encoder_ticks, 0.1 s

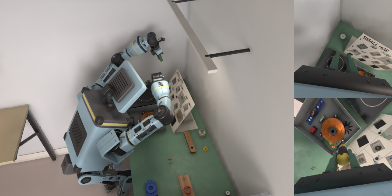R joints 150 12 -93 85 115 -94 -57, 491 -5 218, 1 0 -100, 76 65 1, 31. L joints 152 25 -84 49 91 -105 25, 662 270 353, 29 -1 -96, 0 -100 1, 22. Torso joints 306. Base. Camera -68 -1159 1454, 28 67 -68, 89 -44 -8
3757,2183,990,3019,3360,975,1404,31,3776,2336,1096,2606,3085,856,2329,22,306,0,0,2048

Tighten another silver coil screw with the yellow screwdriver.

3786,2178,944,3016,3390,1000,1717,22,3774,2336,1096,2606,3084,857,2330,22,307,0,0,2048
